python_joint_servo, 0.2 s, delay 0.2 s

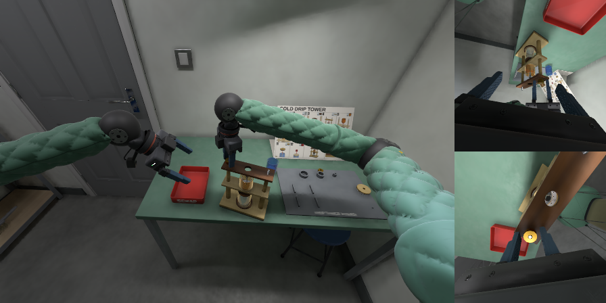R joints 70 37 -67 122 81 -107 -26, 622 -71 250, 0 0 -100, -96 -29 0, 39. L joints 73 57 -72 136 90 -58 -19, 559 71 304, 9 -65 -75, 99 -3 15, 109. Torso joints 680. Base. Camera 148 -8 689, 76 -9 -64, -12 -99 0
right.servo_j([1.214, 0.642, -1.176, 2.134, 1.408, -1.868, -0.451])
right.gripper.move(0.039)
left.servo_j([1.282, 0.999, -1.258, 2.373, 1.570, -1.009, -0.327])
left.gripper.move(0.109)
torso.move(0.680)
base.move(0.000, 0.000, 0.000)

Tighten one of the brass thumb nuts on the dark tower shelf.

right.servo_j([1.213, 0.641, -1.175, 2.131, 1.412, -1.869, -0.447])
right.gripper.move(0.035)
